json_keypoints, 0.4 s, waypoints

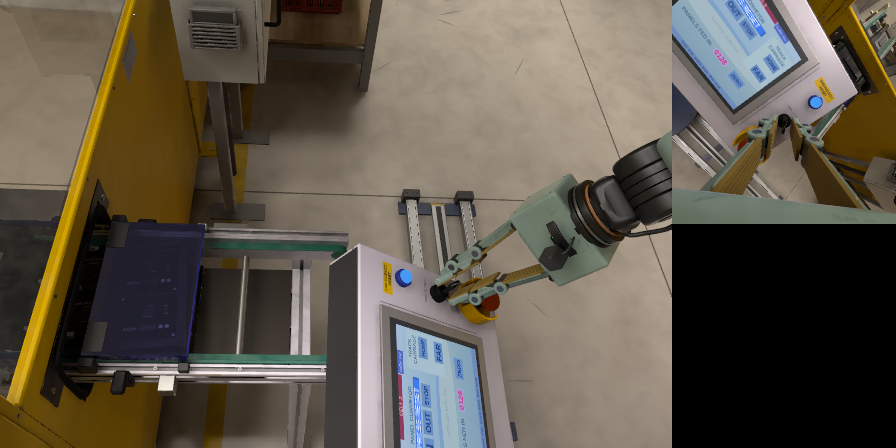R 500 323 375, 3 51 -86, 71 59 38, 26. Camera 88 595 1171, 55 -8 -83, -3 -100 8
{"arm": {"points": [496.8, 260.9, 477.7, 483.8, 309.0, 366.1, 516.7, 336.1, 383.4]}}

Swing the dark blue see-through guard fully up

{"arm": {"points": [497.8, 251.1, 496.7, 484.7, 299.1, 385.1, 517.7, 326.1, 402.4]}}
